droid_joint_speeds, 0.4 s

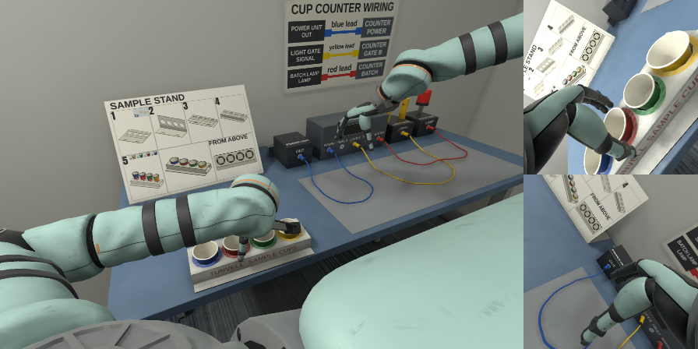R joints 124 82 -121 113 -112 42 -143, 540 -261 167, 0 0 -100, 97 26 0, 81, tips 12 -11 103, 18 89 104, 3 89 106. L joints 69 47 -71 130 68 -118 121, 442 97 50, 9 15 -99, -99 14 -6, 66, tips 13 0 105, 18 -78 106, 3 -78 105. Torso joints 213. Base. Camera 53 185 444, 80 -31 -51, -38 -93 -4

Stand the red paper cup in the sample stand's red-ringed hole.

[0.00, 0.00, 0.00, 0.00, 0.00, 0.00, 0.00, 0.00, 0.000, 0.000, 0.000, 0.000, 0.000, 0.000, 0.000, 0.000, 0.000, 0.08, 0.02, 0.05, 0.04, 0.15, -0.07, 0.04, 0.18, 0.000, 0.000, 0.000, 0.000, 0.000, 0.000, 0.000, 0.000, 0.000, 0.000, 0.000, 0.000, 0.000]
